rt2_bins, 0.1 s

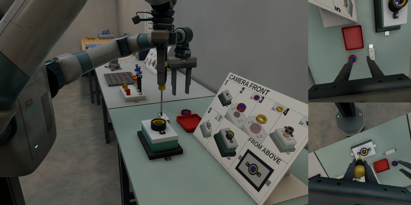R 506 122 281, -1 0 -100, 25 97 0, 29. L 615 395 138, 0 0 -100, -96 -26 0, 56. Base. Camera 449 -659 511, 3 93 -37, 100 -4 -1

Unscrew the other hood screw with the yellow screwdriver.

0 128 127 124 128 127 100 216 128 128 128 128 128 128 144 128 128 128
